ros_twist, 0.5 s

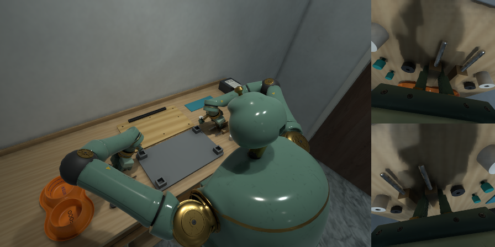R 520 -324 20, 0 -50 -87, 100 0 0, 23. L 519 320 19, 0 50 -86, -100 0 0, 23. Base. Camera -14 386 772, 57 -48 -67, -58 -81 8

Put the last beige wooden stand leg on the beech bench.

right_twist: {linear: {x: -0.001, y: 0.001, z: -0.003}, angular: {x: 0.00, y: 0.00, z: 0.00}}
right_gripper: {position: 0.040}
left_twist: {linear: {x: -0.001, y: 0.000, z: -0.002}, angular: {x: 0.00, y: 0.00, z: 0.00}}
left_gripper: {position: 0.040}
cmd_vel: {linear: {x: 0.000, y: 0.000}, angular: {z: 0.000}}
